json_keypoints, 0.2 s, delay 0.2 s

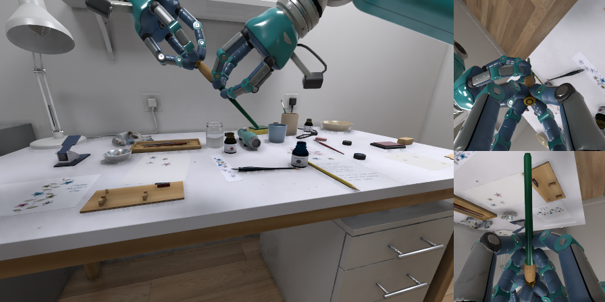R 500 48 951, 12 73 -68, -62 59 52, 13, tips 0 -12 122, 12 0 122, 0 14 122, -13 0 123. L 506 101 997, -10 -69 -72, -30 71 -63, 8, tips 0 10 122, 10 0 121, 0 -11 122, -11 0 122. Base. Head 6 17. Camera 172 10 941, 95 10 -29, 11 -99 0
{"right": {"points": [484.9, -38.8, 1032.4, 509.8, 38.7, 942.7, 489.6, 57.9, 959.6], "thumb": [0.0, -12.4, 121.7], "index": [12.2, 0.0, 122.5], "middle": [0.0, 13.6, 122.3], "ring": [-12.8, 0.0, 122.9]}, "left": {"points": [518.2, 183.2, 1083.8, 501.7, 110.7, 988.5, 510.2, 91.0, 1006.1], "thumb": [0.0, 10.2, 122.2], "index": [10.2, 0.0, 121.0], "middle": [0.0, -10.9, 121.8], "ring": [-11.1, 0.0, 121.7]}, "base": [0.0, 0.0, 0.000], "head": [0.106, 0.297]}

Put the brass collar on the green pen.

{"right": {"points": [484.9, -38.8, 1032.4, 506.0, 42.2, 945.8, 493.3, 54.3, 956.5], "thumb": [0.0, -4.4, 117.5], "index": [-0.8, 3.0, 115.5], "middle": [-3.0, -1.3, 114.5], "ring": [3.2, 3.0, 113.9]}, "left": {"points": [517.6, 176.8, 1077.0, 502.3, 101.6, 984.2, 508.4, 87.4, 996.8], "thumb": [0.0, -1.9, 114.2], "index": [-3.7, -1.0, 113.0], "middle": [-1.0, 5.1, 112.8], "ring": [5.0, -1.0, 112.6]}, "base": [-0.1, 0.0, 0.001], "head": [0.105, 0.298]}
